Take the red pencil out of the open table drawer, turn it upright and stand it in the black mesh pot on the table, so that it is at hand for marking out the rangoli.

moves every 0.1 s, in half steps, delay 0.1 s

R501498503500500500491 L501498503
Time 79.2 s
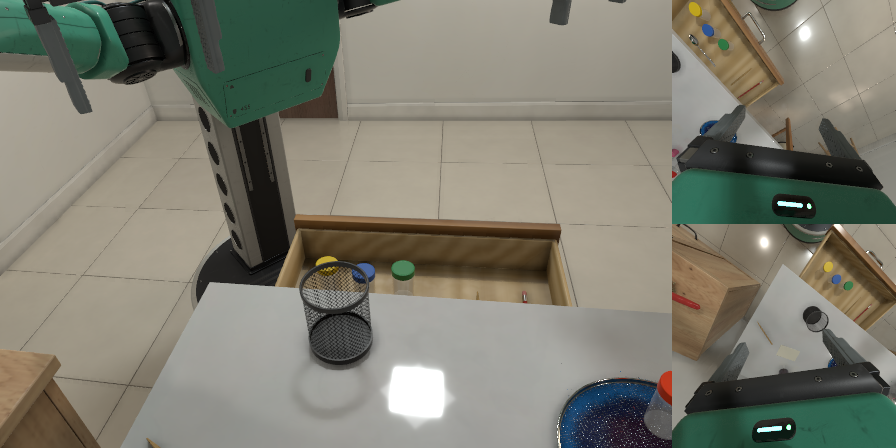C536 R455542360500600500583500556110e377527391 L576552421500600500583500556110e588537504

R514508507500504500500e509494501
R538526516498508499492e514480505
R559542521497512498500e523470509
R571554524497516498492e534476504
R578562524497518498500e547492495
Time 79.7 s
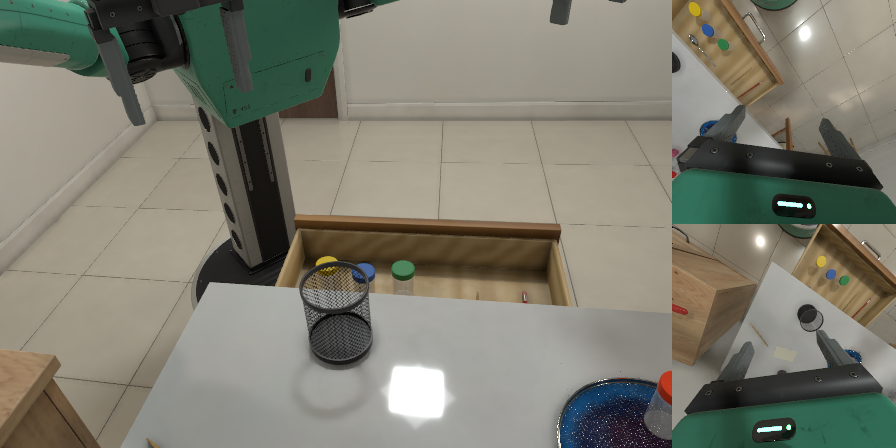C536 R464549363501600499586500550085e379523393 L576552421500600500583500556110e588537504

R581564524497518498491 L499498502
R582566525497520498500
R581564526495518497492
R580566528495518497500
R578566527497518498491e569512491
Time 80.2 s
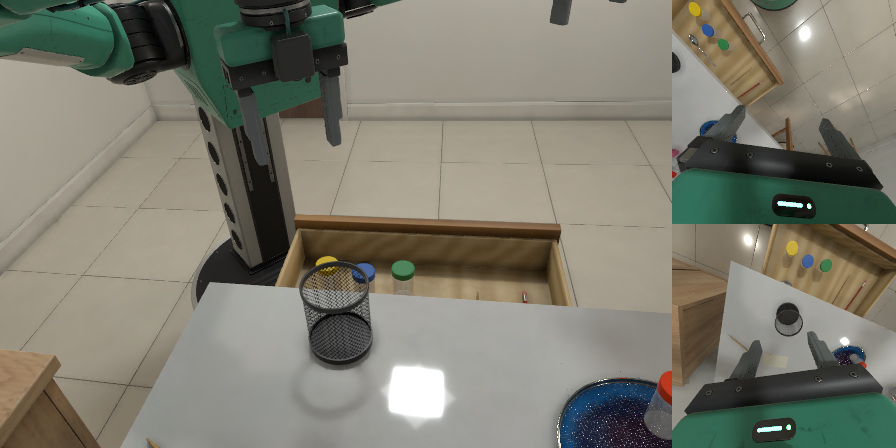C536 R484565368502600496593500536068e393524390 L576552421500600500583500556110e587537504

R577568526496518499500e574512495
R580568525496518499492e577516497
R580568525497518498500e579522498
R578570524495518497492e581526502
R575572525495518497500e581530505
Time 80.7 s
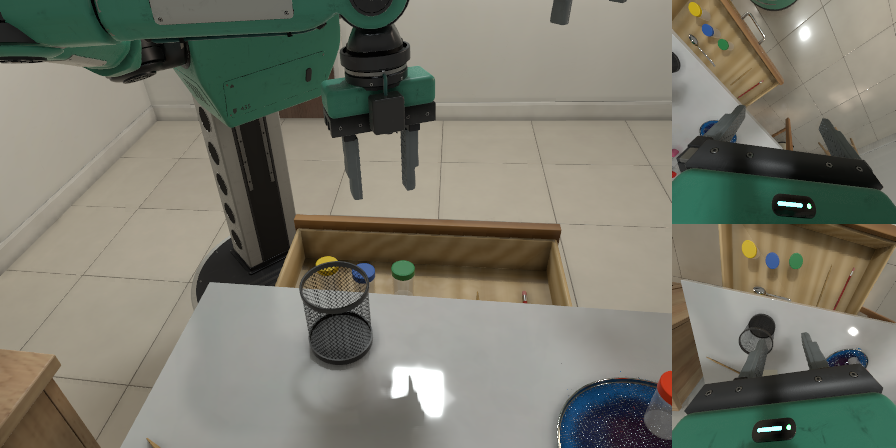C536 R508586375501600492598500518043e412527389 L576552421500600500583500556110e588537504

R575572525496518499491e585532507
R575572525496516499500e587534511
R574576526496516499500e585540517
R571574527497516498500e585544521
R574572526497516498500
